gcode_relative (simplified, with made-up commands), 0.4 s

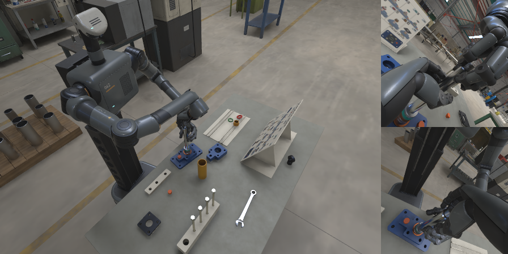R 437 73 1017, 0 0 -100, -93 37 0, 38, tips 17 19 123, 26 74 125, 6 74 125, -13 40 66. L 438 62 961, 4 -100 -4, -100 -4 1, 28, tips 17 -25 124, 26 -69 125, 6 -69 125, -13 -40 67. Base. Camera 863 -628 1839, -35 62 -70, 90 44 -6

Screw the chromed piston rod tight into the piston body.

T1 G91 G1 X1.9 Y0.0 Z0.6 A0.1 B0.4 C28.3 S38.0
T2 G91 G1 X0.0 Y0.0 Z0.0 A0.0 B0.0 C0.0 S27.8
